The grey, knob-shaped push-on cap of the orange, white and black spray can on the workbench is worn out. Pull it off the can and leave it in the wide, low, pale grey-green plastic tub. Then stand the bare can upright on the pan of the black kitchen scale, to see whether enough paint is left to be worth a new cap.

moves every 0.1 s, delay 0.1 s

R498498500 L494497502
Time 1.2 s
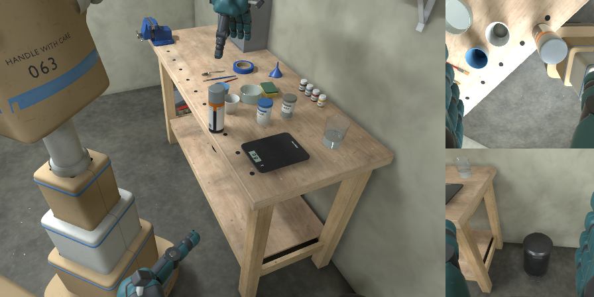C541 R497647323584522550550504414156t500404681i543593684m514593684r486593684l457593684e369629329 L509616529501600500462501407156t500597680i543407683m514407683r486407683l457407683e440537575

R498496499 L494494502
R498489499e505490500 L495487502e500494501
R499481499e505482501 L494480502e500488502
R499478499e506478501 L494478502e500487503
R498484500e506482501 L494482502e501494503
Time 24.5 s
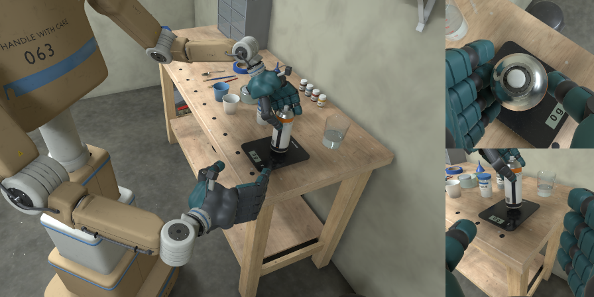C541 R514656397553514584585500447109t500431681i543566684m514566684r486566684l457566684e401629365 L558662478554578467448500414057t500544680i543461683m514461683r486461683l457461683e446624532

L498497500500499500500
hold
L498497499
hold
hold
L498496499
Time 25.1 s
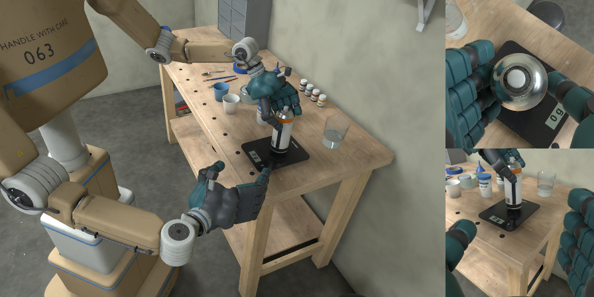C541 R514656397553514584585500447109t500431681i543566684m514566684r486566684l457566684e401629366 L558662478554578468449500414057t500544680i543461683m514461683r486461683l457461683e445624532

R498498499 L498495498
hold
R498498499
hold
hold
L497502499
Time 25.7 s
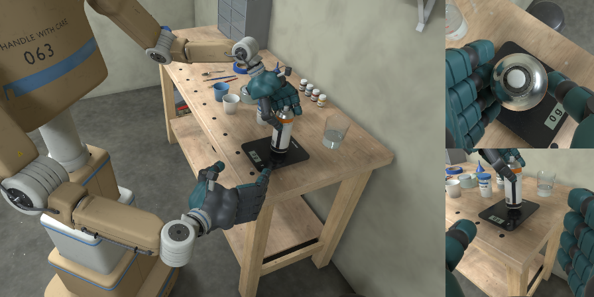C541 R514656397553514584585500447109t500431681i543566684m514566684r486566684l457566684e401629365 L558662478554578468449500414057t500544680i543461683m514461683r486461683l457461683e446624532

L497507499
L498510500
L498508500
L498505500
L497503501
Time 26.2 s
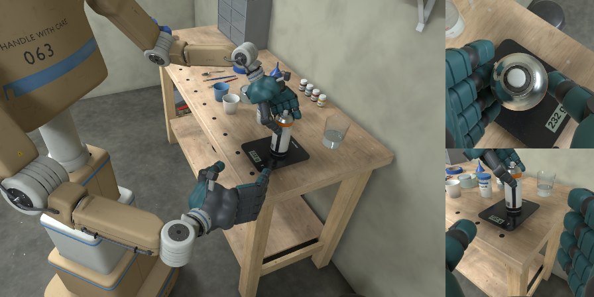C541 R514656397553514584585500447109t500431681i543566684m514566684r486566684l457566684e401629365 L558666477554577468449500414057t500544680i543461683m514461683r486461683l457461683e444625530

hold
L498503501
hold
hold
L496502502t500483497i500508499m500508499r500508499l500508499
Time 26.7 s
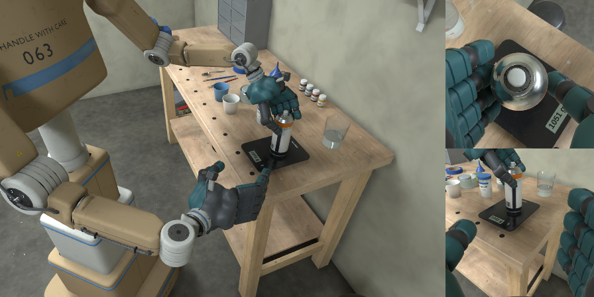C541 R514656397553514584585500447109t500431681i543566684m514566684r486566684l457566684e402628365 L558666477555577468449500414057t500544680i543461683m514461683r486461683l457461683e445626530

Lt500494500i500503500m500503500r500503500l500503500
L496501502t500501500i500499500m500499500r500499500l500499500
L495500503t500501500i500499500m500499500r500499500l500499500
L494498504t500501500i500498500m500498500r500498500l500498500
L492494504t500501500i500497500m500497500r500497500l500497500
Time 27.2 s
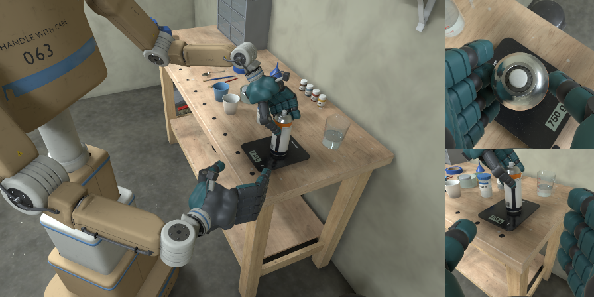C541 R514656397553514584585500447109t500431681i543566684m514566684r486566684l457566684e402628365 L557666479554578468449500414062t500547680i543459683m514459683r486459683l457459683e444625531

L489488506t500505500i500494500m500493500r500494500l500494500
L485482508t500512500i500488500m500486500r500488500l500488500
L479476512t500518500i500484500m500483500r500484500l500484500
L475471515t500519500i500482500m500482500r500482500l500482500
L473469516t500515500i500486500m500486500r500486500l500486500
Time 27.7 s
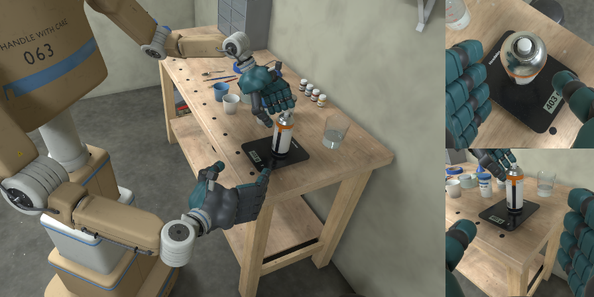C541 R514656397553514584585500447109t500431681i543566684m514566684r486566684l457566684e402628365 L546655485554578468449500414098t500563680i543439683m514439683r486439683l457439683e439622543

L474470515t500509500
L480477511
L487485506
L493492502
hold
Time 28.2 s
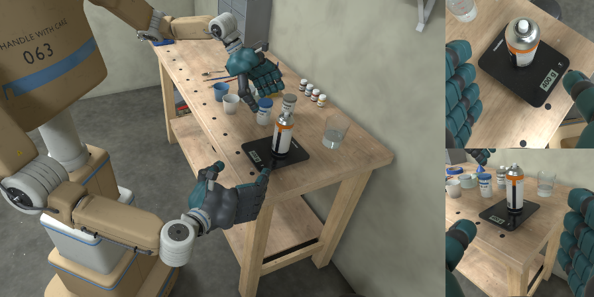C541 R514656397553514584585500447109t500431681i543566684m514566684r486566684l457566684e402628365 L539647489554578468449500414109t500569680i543434683m514434683r486434683l457434683e435613556

hold
hold
L498497500
hold
hold
hold
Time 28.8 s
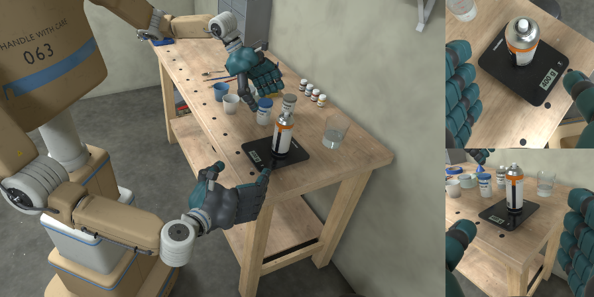C541 R514656397553514584585500447109t500431681i543566684m514566684r486566684l457566684e402628365 L539647489554578468449500414109t500569680i543434683m514434683r486434683l457434683e435613556

hold
hold
hold
hold
hold
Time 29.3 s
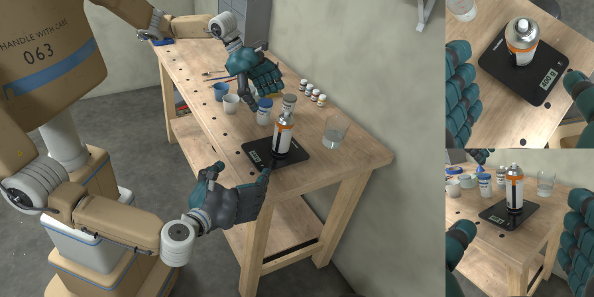C541 R514656397553514584585500447109t500431681i543566684m514566684r486566684l457566684e402628365 L539647489554578468449500414109t500569680i543434683m514434683r486434683l457434683e435613556

hold
